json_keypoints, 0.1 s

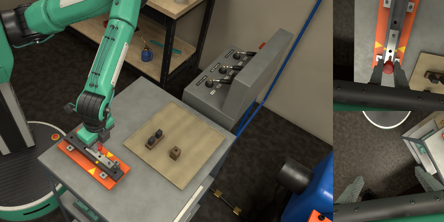R 424 -55 263, 0 0 -100, 0 100 0, 110. L 532 324 141, 0 0 -100, -43 90 0, 22. Camera 1059 205 990, -52 36 -77, 45 88 11
{"right": {"points": [423.9, -54.8, 382.6, 423.7, -120.0, 262.7, 423.7, 10.0, 262.5]}, "left": {"points": [531.8, 323.5, 261.3, 522.9, 342.4, 141.3, 540.9, 304.7, 141.3]}}

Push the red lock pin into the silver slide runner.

{"right": {"points": [424.0, -55.2, 382.5, 423.9, -120.4, 262.6, 423.8, 9.6, 262.4]}, "left": {"points": [529.2, 326.0, 260.2, 525.5, 331.8, 140.0, 534.1, 313.8, 140.5]}}
